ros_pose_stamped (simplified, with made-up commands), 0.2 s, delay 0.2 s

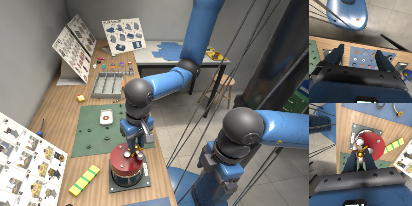R 350 32 168, 0 0 -100, 92 40 0, 26. L 159 202 192, 0 0 -100, 0 100 0, 94. Base. Camera 407 399 645, -22 -76 -61, -97 21 9
right_pose: {position: {x: 0.3499, y: 0.0324, z: 0.1679}, orientation: {x: 0.547, y: 0.837, z: 0.001, w: 0.001}}
right_gripper: {position: 0.0261}
left_pose: {position: {x: 0.1591, y: 0.2017, z: 0.1921}, orientation: {x: 0.000, y: -1.000, z: 0.000, w: 0.000}}
left_gripper: {position: 0.0940}
base: {forward: 0.0000, left: 0.0000, turn_left: 0.000}

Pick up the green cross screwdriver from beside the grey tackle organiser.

right_pose: {position: {x: 0.3498, y: 0.0322, z: 0.1945}, orientation: {x: 0.546, y: 0.838, z: 0.002, w: 0.001}}
left_pose: {position: {x: 0.1592, y: 0.2018, z: 0.1922}, orientation: {x: 0.000, y: -1.000, z: 0.000, w: 0.000}}
